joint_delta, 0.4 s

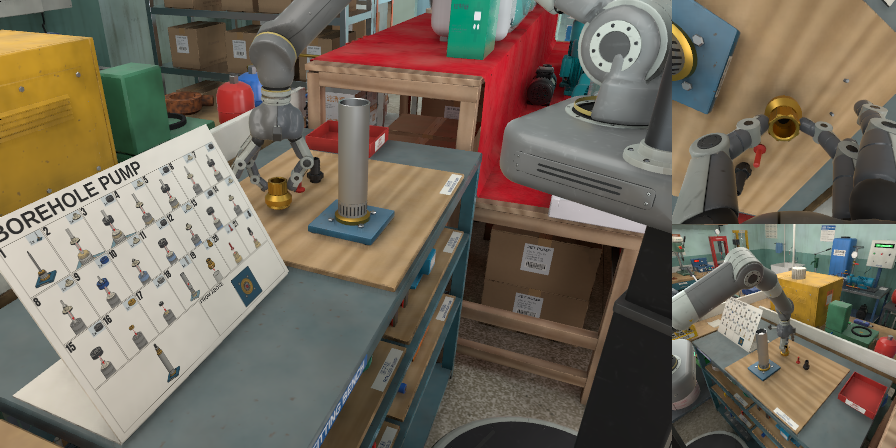R joints 2 56 32 89 -50 52 -20, 642 214 80, 2 3 -100, 64 77 4, 37, tips 0 -32 175, 30 99 174, 0 29 177, -30 99 174. Torso joints 880. Base. Camera -238 860 546, 65 -60 -47, -68 -73 0

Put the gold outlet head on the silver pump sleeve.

R501496501501501504498485t500522492i500496501m500466486r500496501 B500500500
